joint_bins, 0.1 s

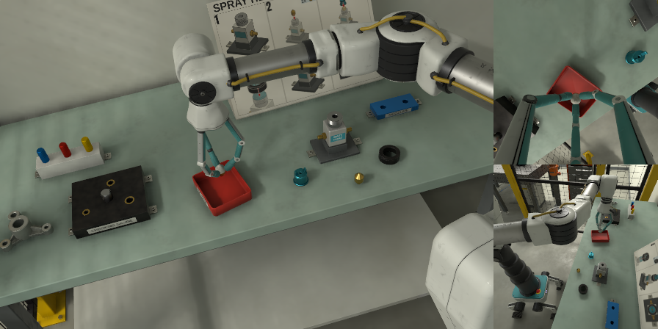R joints 93 -5 -91 68 91 -89 -113, 611 179 930, 0 0 -100, -99 -12 0, 16, tips 0 -14 199, 12 7 198, -13 7 199. Torso joints 341. Base. Camera -157 396 1769, 64 -24 -73, -45 -88 -12

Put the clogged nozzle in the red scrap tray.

125 127 127 126 126 130 127 2 128 128 128 128 128 128 128 128 128 128 128 128 128
